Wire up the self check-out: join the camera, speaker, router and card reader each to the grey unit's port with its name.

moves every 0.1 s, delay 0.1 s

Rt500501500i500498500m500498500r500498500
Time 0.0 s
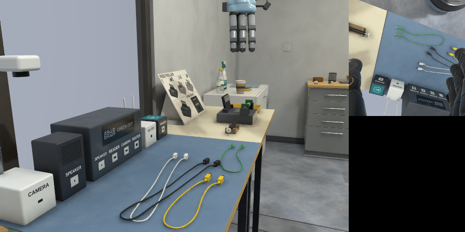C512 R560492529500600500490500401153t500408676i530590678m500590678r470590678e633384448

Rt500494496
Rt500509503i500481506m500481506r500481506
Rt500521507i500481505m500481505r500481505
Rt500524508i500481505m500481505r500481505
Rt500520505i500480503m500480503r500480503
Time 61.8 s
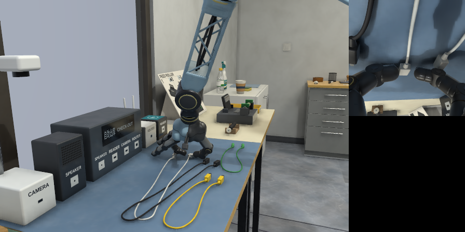C512 R514589511502588548403490523023t500475658i530625657m500522660r470621660e548435419

hold
R501501500
Rm500501501
R501501500
Rm500500501
R500501500
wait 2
R500501500t500504500m500496500r500503497
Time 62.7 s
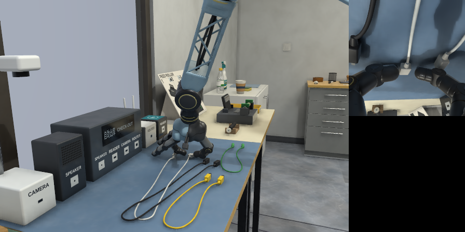C512 R514588511503588548403491523024t500475658i530625657m500523661r470621660e548435419

Rt500505500m500494499
Rm500494499
Rt500504500m500494500r500504496
Rt500503500m500495500
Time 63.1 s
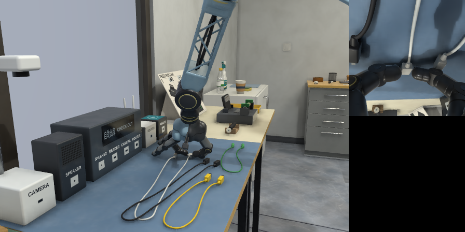C512 R514588511503588548403491523015t500479658i530625657m500517660r470620661e548435419

Rt500499499m500499499
Rt500502497i500495504m500495496r500502498
Rt500505496i500493506m500491494r500498502
Ri500493506m500491495r500494504
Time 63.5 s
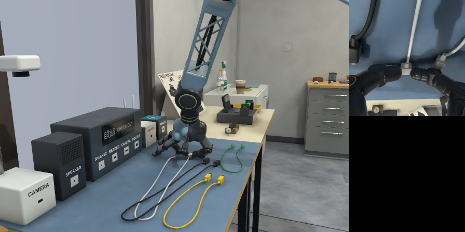C512 R514588511503588547403491523012t500480658i530622659m500515659r470619662e548435419

Rt500506498i500492506m500492498r500493505
Rt500507497i500492506m500492497r500494505
Ri500492506m500491497r500492505
Rt500508496i500492505m500490496r500492505
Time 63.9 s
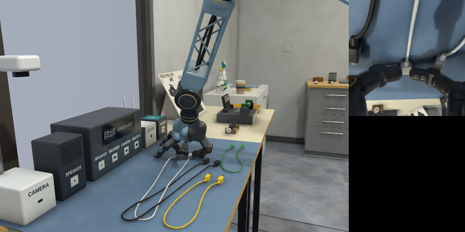C512 R514588511503588547403491523011t500480658i530615665m500514659r470610668e548435419

hold
Ri500492505r500493504
Ri500492505r500494503
hold
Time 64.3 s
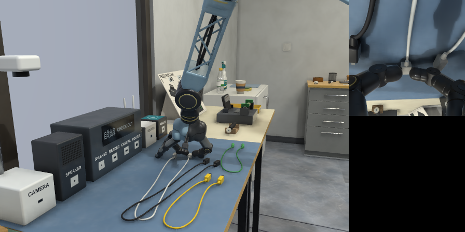C512 R514588511503588547403490523010t500481658i530612667m500514659r470603673e548435419

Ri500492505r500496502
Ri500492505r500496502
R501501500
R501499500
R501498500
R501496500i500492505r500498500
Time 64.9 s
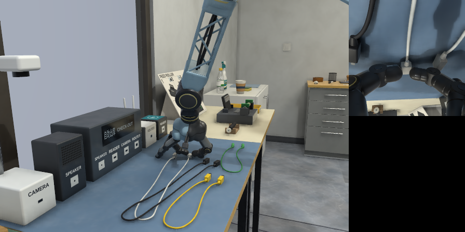C512 R514588511502588547403490523010t500481658i530609668m500514660r470597676e548434419

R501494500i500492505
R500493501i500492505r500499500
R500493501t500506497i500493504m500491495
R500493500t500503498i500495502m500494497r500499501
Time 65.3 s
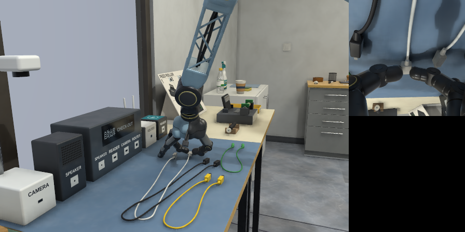C512 R514586511503588547403491523010t500481658i530602673m500514660r470594676e549433418

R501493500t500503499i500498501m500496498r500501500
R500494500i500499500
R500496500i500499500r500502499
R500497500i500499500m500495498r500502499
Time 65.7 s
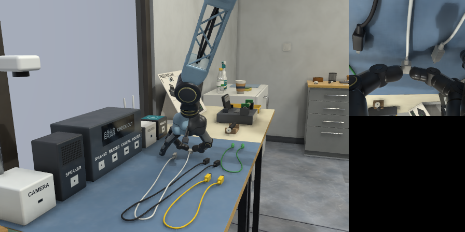C512 R514583511504588547403492523010t500481658i530597675m500514660r470595676e550431418

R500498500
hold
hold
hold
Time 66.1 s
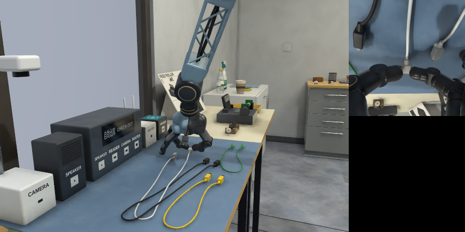C512 R514582511504588547403492523010t500481658i530597675m500514660r470597675e551431418

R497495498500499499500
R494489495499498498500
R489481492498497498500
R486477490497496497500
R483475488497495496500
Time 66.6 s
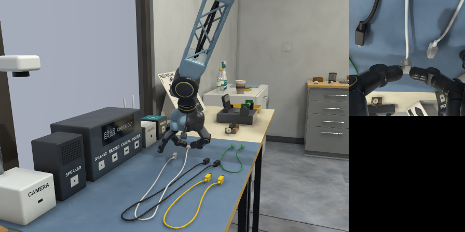C512 R511577509504589546402494520010t500481658i530597675m500514660r470597675e554426418

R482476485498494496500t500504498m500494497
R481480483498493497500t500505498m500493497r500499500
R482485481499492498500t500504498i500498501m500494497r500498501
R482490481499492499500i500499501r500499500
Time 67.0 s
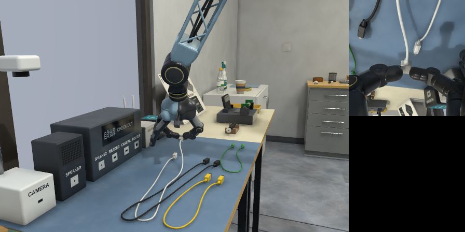C512 R504568502504590544401499511010t500481658i530597675m500514660r470596675e558421417

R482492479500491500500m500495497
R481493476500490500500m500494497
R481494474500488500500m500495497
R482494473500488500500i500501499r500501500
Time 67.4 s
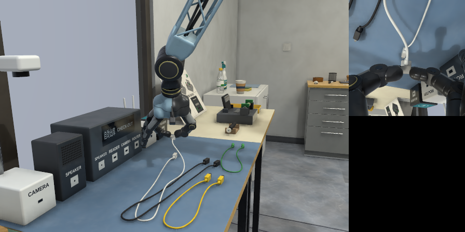C512 R496565494499590544400500498010t500481658i530596676m500514660r470595675e559418413

R483494473500487500500i500500499m500493497
R482495471499487501500t500505497m500492496r500500501
R482496471499486501500t500506497i500499500m500491495r500499501
R482496470500486500500m500490495r500498501
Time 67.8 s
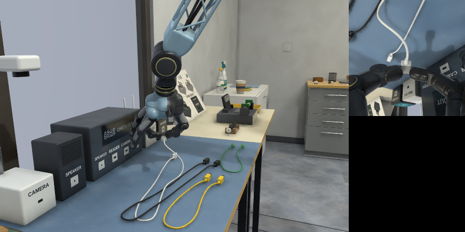C512 R489563482491590543402499479010t500481658i530596675m500514660r470597676e562416409

R482496469500487500500t500507496i500499501m500489494
R482497468500487500500
R483498470500487500500
R482499471500488501500m500488494
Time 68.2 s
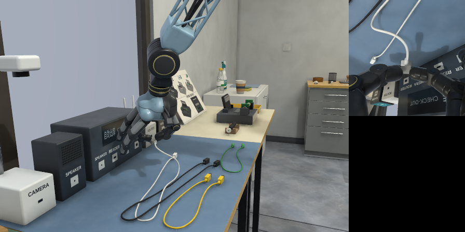C512 R482562470483590540408500461009t500481658i530595676m500514660r470595677e563414405

R482500471500489501500
R483500472500489500500m500490495
R483500471499489500500t500504498i500499500m500494497r500499500
R483501469499489500500r500500499
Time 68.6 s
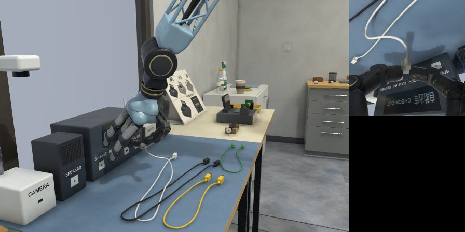C512 R475561458477590537415500447009t500481658i530595676m500514660r470594677e563414403

R483501469500489500500t500505497i500501500m500493496
R484502467500489500500t500504498i500501500m500494497r500501500
R485502468500490501500r500501500
R486503468499491501500i500501499m500495497r500502500
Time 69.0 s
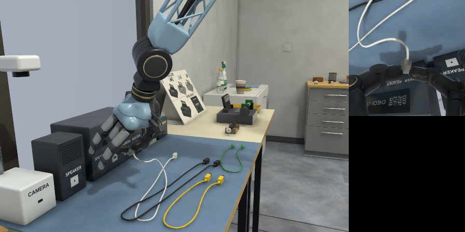C512 R468562445471590533424500435009t500481658i530595676m500514660r470595676e563415400

R485504467499490500500r500502499
R484504468500490500500i500502499
R483504470500490500500m500494497
R483504470500491500500
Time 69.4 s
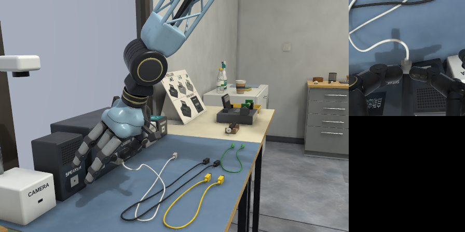C512 R462564432467590529434500425010t500481658i530596675m500514660r470597675e561416397

R483505473500491501500
R482506473500491501500m500495497
R482506475499491500500m500494497
R481506478499491500500
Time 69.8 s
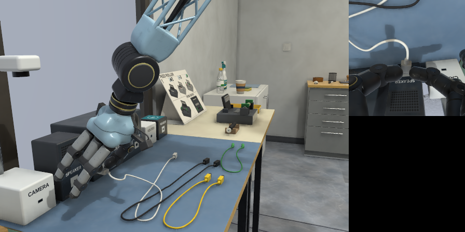C512 R455566422464590525442500418010t500481658i530597675m500514660r470597675e559419395

R481507481500491500500
R480510483500491501500i500499500r500499500
R478513485500492501500r500500501
R477516489499493501500
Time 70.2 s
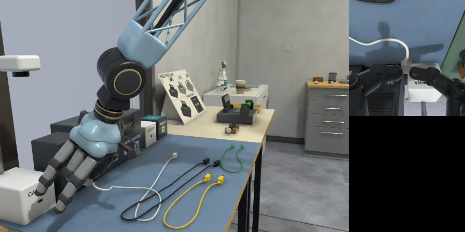C512 R447569413461590520453500412009t500481658i530597675m500514660r470597675e555424397

R477517491499493500500
R482514494500495500500r500499500
R487510496500496501500m500493496r500501499
R493505498t500505497i500499501m500492495r500500499
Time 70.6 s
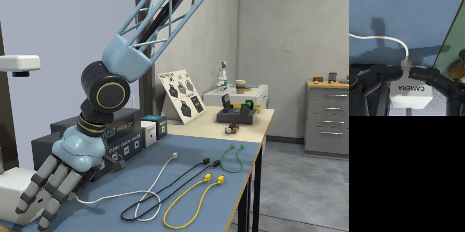C512 R438576409460590517462500408009t500481658i530596675m500514660r470596676e548433400

Rt500504498m500495497r500498500
Ri500500501r500499500
Ri500501500
Rr500502499
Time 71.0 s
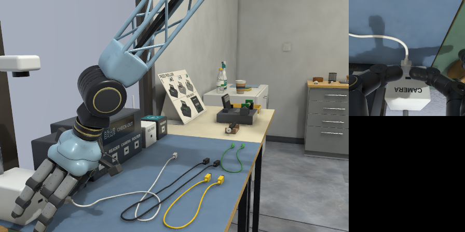C512 R437576408459590516463499407010t500481658i530596676m500514660r470595676e548433401

R499500500
R497501500
R494502501500501499500
R491504502i500501499
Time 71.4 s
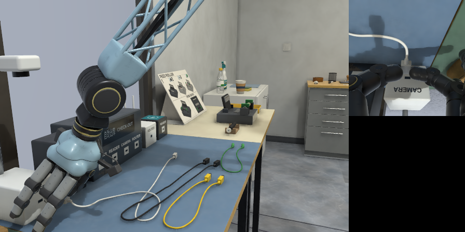C512 R436577408459590516463499407010t500481658i530596676m500514660r470597675e548434401

R489504502
R489504501500501500500
R489503502
R490503502
